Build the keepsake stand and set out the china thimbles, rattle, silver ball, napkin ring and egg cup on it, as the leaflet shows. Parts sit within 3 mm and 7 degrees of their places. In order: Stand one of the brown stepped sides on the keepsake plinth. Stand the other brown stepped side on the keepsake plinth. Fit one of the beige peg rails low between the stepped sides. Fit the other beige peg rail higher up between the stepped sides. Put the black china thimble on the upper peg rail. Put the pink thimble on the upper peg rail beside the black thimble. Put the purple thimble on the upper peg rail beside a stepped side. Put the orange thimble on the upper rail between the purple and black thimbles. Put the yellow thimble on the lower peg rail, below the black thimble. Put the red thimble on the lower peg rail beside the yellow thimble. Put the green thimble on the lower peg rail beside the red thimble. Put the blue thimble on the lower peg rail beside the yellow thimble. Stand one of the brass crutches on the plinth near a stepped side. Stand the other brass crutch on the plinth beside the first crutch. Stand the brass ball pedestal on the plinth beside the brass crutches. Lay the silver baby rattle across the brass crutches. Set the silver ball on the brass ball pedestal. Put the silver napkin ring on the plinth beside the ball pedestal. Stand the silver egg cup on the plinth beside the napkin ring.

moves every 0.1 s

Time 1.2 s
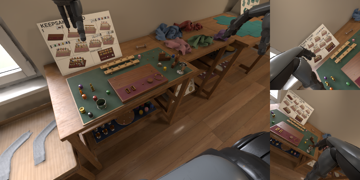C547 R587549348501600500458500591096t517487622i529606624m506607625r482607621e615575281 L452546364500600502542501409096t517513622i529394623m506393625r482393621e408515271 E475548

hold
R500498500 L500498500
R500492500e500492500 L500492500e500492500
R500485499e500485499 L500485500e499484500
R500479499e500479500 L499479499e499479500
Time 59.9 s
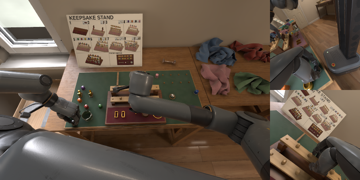C557 R499634339501600503493497600022t517526623i525565625m506566624r486565621e585596277 L426651301495598479400496504004t517468623i525437624m506456571r487460563e381529274 E514558

Rt500499500i500501500m500501500r500501500 L500481501t501495499m500500497r500500497
Rt500499500i500501500m500501500r500501500 L500468503m500500497r500500497
Rt500499500i500502500m500502500r500502500 L502459506500501500500
Rt500498500i500502500m500503500r500503500 L506457515m500500497r500499498
Rt500495500i501507500m500506500r499506500 L511459526499502500500
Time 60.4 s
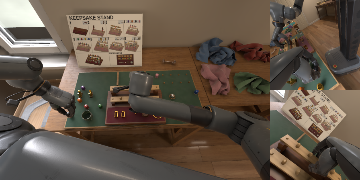C557 R499634339501600503492497600029t517523623i525569625m506569624r486568621e584596277 L427632306494598480400495505004t516468624i525438624m506456567r487459559e384518267 E514558

R500499501t500494500i501507499m500506500r499507500 L516467538499502500500
R500497501t500497500i500505499m500503500 L521477545499502500500
R500491501m500501500 L526484547500503499500
R502484502i500499500e502493505 L530487545500503499500
R508476507i500499500e506489507 L536490540500503500500
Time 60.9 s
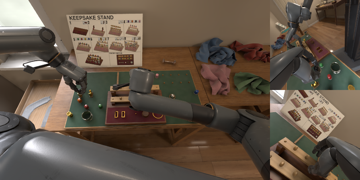C557 R500629339501600503492497600038t516519623i526574625m506573624r485574621e585595278 L441621329494598479401496511004t516468624i525438624m506456566r487459558e383527276 E514558

R516474513e510487506 L542492535500503500500
R528482521500499500500 L548494530501503500500
R539492529499498500500 L552495524501503500500
R544499532 L554496516501503500500
R544501531499499500500 L554497509501503500500
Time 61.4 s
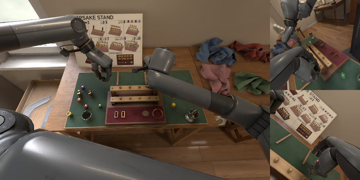C557 R518623353501600502491498600037t516519623i526574624m506573624r485574621e594588278 L467618342492598479401495517004t516468624i525438624m506456566r487459558e388544295 E514558

R544504529499499500500 L554498502501503500500t502494498m500499499r500499499
R544505529500498500500 L553500497501503500500e524516528
R543508529 L548503493500503499500e523512524
R542509530500499500500 L542505492500502499500
R537511527499499500500 L527509493
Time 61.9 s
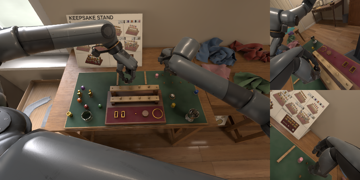C557 R541627370501600500488500599037t516519623i526574624m506573624r485574621e601583275 L493619341491598480402495522005t517468623i525438624m506455565r487458558e400553310 E514558

R531512522e504493501 L515511496
R520514513 L505508498
R510514506
R504509501
hold
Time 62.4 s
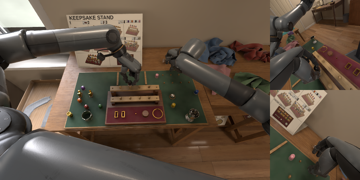C557 R549633375501600500487500599037t516519623i526574624m506573624r485574621e602582275 L495622340491598480402496521005t517468623i525438624m506455565r487458558e402556311 E514558

hold
hold
R500500500500499500500t500499501i500502501
Rt500493501i501509502m500492497r500494498
Rt500481501i502520501m500479481r501481487 L500500500500501500500
Rt500474499i502525499m500472462r502467465
